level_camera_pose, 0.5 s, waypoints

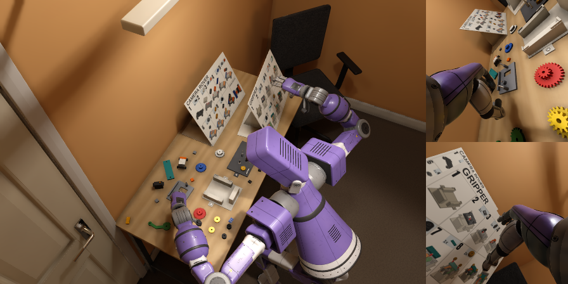R 325 1256 1209, -20 77 61, -79 -49 37, 96, tips 15 -12 123, 21 106 124, 4 106 125, -13 107 122. L -192 1422 661, -37 92 15, -8 13 -99, 18, tips 17 -24 107, 17 -70 108, 6 -43 75, -10 -40 66. Base. Camera 1495, -1 82 58, 100 2 0
R581814552480577561421451537096t500500500i500500500m500500500r500500500 L452855415463592515492513401018t500500500i500500500m500500500r500500500 B500500500

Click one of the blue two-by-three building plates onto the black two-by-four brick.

R581814552481577561421451537096 L458863388484598510449500414018m499499500r500500499
